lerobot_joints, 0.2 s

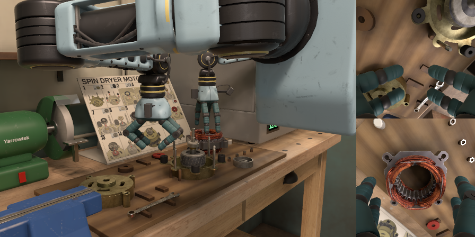R joints 92 53 -101 94 -89 81 77, 506 -267 104, 0 -1 -100, -80 60 0, 112, tips 19 -66 131, 19 66 131, -19 66 131, -19 -66 132. L joints 86 30 -95 107 -96 84 -72, 420 58 100, 0 -1 -100, -86 -52 0, 29, tips 18 23 109, 19 -22 109, -19 -23 109, -19 23 109. Torso joints 766. Base. Camera -135 573 318, 67 -72 -18, -74 -68 0
{"right_j1.pos": 92.3, "right_j2.pos": 53.0, "right_j3.pos": -101.3, "right_j4.pos": 93.7, "right_j5.pos": -89.4, "right_j6.pos": 80.8, "right_j7.pos": 77.5, "right_grip.pos": 100, "right_thumb_x.pos": 19.0, "right_thumb_y.pos": -66.0, "right_thumb_z.pos": 130.9, "right_index_x.pos": 18.6, "right_index_y.pos": 65.9, "right_index_z.pos": 131.4, "right_middle_x.pos": -18.6, "right_middle_y.pos": 65.7, "right_middle_z.pos": 131.1, "right_ring_x.pos": -18.6, "right_ring_y.pos": -65.9, "right_ring_z.pos": 131.5, "left_j1.pos": 85.6, "left_j2.pos": 29.9, "left_j3.pos": -94.6, "left_j4.pos": 106.5, "left_j5.pos": -95.7, "left_j6.pos": 84.2, "left_j7.pos": -71.9, "left_grip.pos": 26, "left_thumb_x.pos": 18.5, "left_thumb_y.pos": 22.8, "left_thumb_z.pos": 108.9, "left_index_x.pos": 18.6, "left_index_y.pos": -22.5, "left_index_z.pos": 108.6, "left_middle_x.pos": -18.6, "left_middle_y.pos": -23.0, "left_middle_z.pos": 108.7, "left_ring_x.pos": -18.6, "left_ring_y.pos": 23.4, "left_ring_z.pos": 108.7, "t1.pos": 766.2, "forward.pos": 0.0, "left.pos": 0.0, "turn_left.pos": 0.0}

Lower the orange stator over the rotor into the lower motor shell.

{"right_j1.pos": 92.3, "right_j2.pos": 53.0, "right_j3.pos": -101.3, "right_j4.pos": 93.7, "right_j5.pos": -89.5, "right_j6.pos": 80.8, "right_j7.pos": 77.5, "right_grip.pos": 100, "right_thumb_x.pos": 19.0, "right_thumb_y.pos": -66.2, "right_thumb_z.pos": 130.8, "right_index_x.pos": 18.6, "right_index_y.pos": 66.2, "right_index_z.pos": 131.3, "right_middle_x.pos": -18.6, "right_middle_y.pos": 66.5, "right_middle_z.pos": 131.5, "right_ring_x.pos": -18.6, "right_ring_y.pos": -66.3, "right_ring_z.pos": 131.4, "left_j1.pos": 83.6, "left_j2.pos": 40.5, "left_j3.pos": -96.1, "left_j4.pos": 108.9, "left_j5.pos": -98.1, "left_j6.pos": 81.5, "left_j7.pos": -72.7, "left_grip.pos": 26, "left_thumb_x.pos": 18.5, "left_thumb_y.pos": 22.5, "left_thumb_z.pos": 108.6, "left_index_x.pos": 18.6, "left_index_y.pos": -22.5, "left_index_z.pos": 108.5, "left_middle_x.pos": -18.6, "left_middle_y.pos": -23.6, "left_middle_z.pos": 108.4, "left_ring_x.pos": -18.6, "left_ring_y.pos": 23.1, "left_ring_z.pos": 108.4, "t1.pos": 766.3, "forward.pos": 0.0, "left.pos": 0.1, "turn_left.pos": 0.0}
